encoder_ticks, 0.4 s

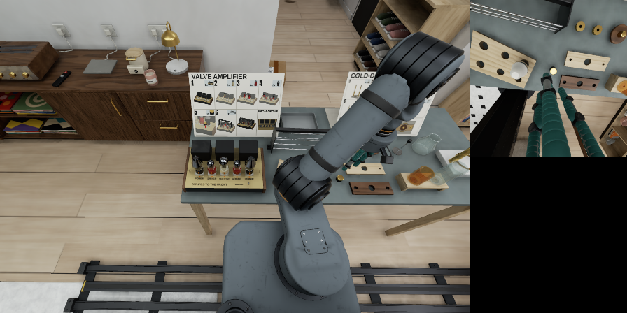R joints -6 61 31 113 -11 42 -117, 413 -262 151, -1 1 -100, 78 -63 -1, 45. Torso joints 769. Base. Camera 9 169 829, 53 0 -85, 1 -100 0
1980,2737,2402,3333,1921,2531,720,45,769,0,0,2048

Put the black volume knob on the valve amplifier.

2002,2738,2494,3305,1943,2450,722,40,769,0,0,2048
